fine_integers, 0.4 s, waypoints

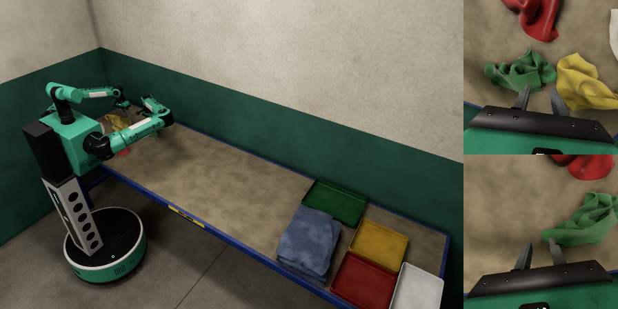R 615 -26 140, 0 1 -100, 1 100 1, 36. L 596 218 145, 5 -15 -99, -8 99 -15, 41. Base. Camera -692 -1648 1470, 64 44 -63, 57 -82 0
61516,-2583,13956,-227,-31390,-224,3574,59616,21796,14526,-1325,30911,-2323,4076,0,0,0

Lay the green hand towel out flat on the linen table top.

62966,-2004,11857,-87,-31370,-679,3574,59310,21412,12892,-3854,29396,-6539,4076,11,24,4
